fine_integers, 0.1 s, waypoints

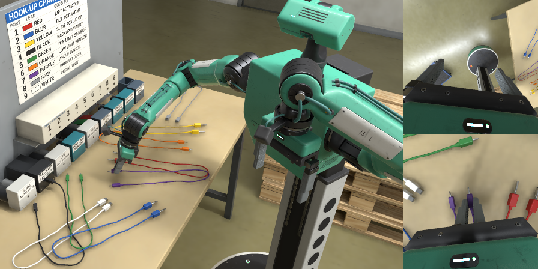R 432 -495 846, 31 -15 -94, -43 -90 0, 11. L 505 318 1404, 0 0 -100, 0 -100 0, 110. Base. Camera 1088 761 1968, -54 -63 -56, -80 60 8
43151,-49505,84559,29411,-6615,5241,1086,50515,31807,140357,31408,9,-37,11000,0,0,0

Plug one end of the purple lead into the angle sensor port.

43151,-49505,86159,29351,-6828,5207,0,50514,31856,140356,31403,9,-20,11000,22,-37,8
